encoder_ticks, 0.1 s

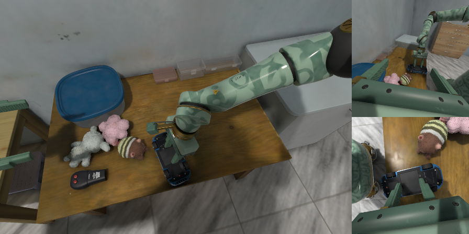R joints 112 26 -120 105 -115 51 -31, 521 -53 70, -6 29 -96, 98 17 -1, 46. L joints 31 61 -4 112 -69 72 -99, 550 236 294, 19 -95 -24, -98 -17 -9, 110. Torso joints 5. Camera 316 -16 609, 51 -13 -85, -24 -97 0
3328,2345,686,3246,735,2634,1691,46,2405,2742,1998,3319,1266,2863,922,110,5

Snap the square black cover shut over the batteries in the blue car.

3326,2332,690,3244,731,2639,1703,9,2405,2742,1998,3319,1266,2863,922,110,5
